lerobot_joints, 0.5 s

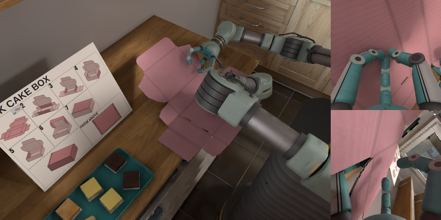R joints 62 28 -53 53 -78 81 61, 647 -98 923, 12 93 -34, -23 36 91, 44, tips 0 -30 132, 26 15 133, -26 15 133. L joints 100 2 -119 113 -157 97 98, 510 -18 879, 64 7 -77, 76 9 64, 6, tips 0 13 146, 7 -7 145, -8 -6 146. Torso joints 328. Base. Camera 246 633 1686, 37 -50 -78, -80 -61 1
{"right_j1.pos": 61.8, "right_j2.pos": 28.5, "right_j3.pos": -52.7, "right_j4.pos": 53.2, "right_j5.pos": -78.4, "right_j6.pos": 81.4, "right_j7.pos": 61.2, "right_grip.pos": 31, "right_thumb_x.pos": 0.0, "right_thumb_y.pos": -29.5, "right_thumb_z.pos": 132.3, "right_index_x.pos": 26.2, "right_index_y.pos": 15.0, "right_index_z.pos": 132.5, "right_middle_x.pos": -25.8, "right_middle_y.pos": 14.8, "right_middle_z.pos": 132.6, "left_j1.pos": 100.3, "left_j2.pos": 1.8, "left_j3.pos": -119.4, "left_j4.pos": 112.5, "left_j5.pos": -157.1, "left_j6.pos": 97.1, "left_j7.pos": 98.3, "left_grip.pos": 4, "left_thumb_x.pos": 0.0, "left_thumb_y.pos": 12.6, "left_thumb_z.pos": 146.4, "left_index_x.pos": 7.0, "left_index_y.pos": -6.7, "left_index_z.pos": 145.2, "left_middle_x.pos": -8.2, "left_middle_y.pos": -6.0, "left_middle_z.pos": 145.7, "t1.pos": 328.5, "forward.pos": 0.0, "left.pos": 0.0, "turn_left.pos": 0.0}

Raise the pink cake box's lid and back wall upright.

{"right_j1.pos": 60.6, "right_j2.pos": 30.8, "right_j3.pos": -51.3, "right_j4.pos": 58.8, "right_j5.pos": -77.8, "right_j6.pos": 81.6, "right_j7.pos": 52.1, "right_grip.pos": 30, "right_thumb_x.pos": 0.0, "right_thumb_y.pos": -26.2, "right_thumb_z.pos": 130.9, "right_index_x.pos": 26.3, "right_index_y.pos": 14.7, "right_index_z.pos": 133.0, "right_middle_x.pos": -26.1, "right_middle_y.pos": 14.8, "right_middle_z.pos": 132.8, "left_j1.pos": 99.4, "left_j2.pos": 1.7, "left_j3.pos": -120.0, "left_j4.pos": 111.6, "left_j5.pos": -157.6, "left_j6.pos": 96.6, "left_j7.pos": 98.4, "left_grip.pos": 20, "left_thumb_x.pos": 0.0, "left_thumb_y.pos": 12.6, "left_thumb_z.pos": 146.4, "left_index_x.pos": 20.7, "left_index_y.pos": -15.6, "left_index_z.pos": 151.9, "left_middle_x.pos": -23.8, "left_middle_y.pos": -15.4, "left_middle_z.pos": 152.7, "t1.pos": 328.2, "forward.pos": 0.2, "left.pos": 0.0, "turn_left.pos": 0.0}
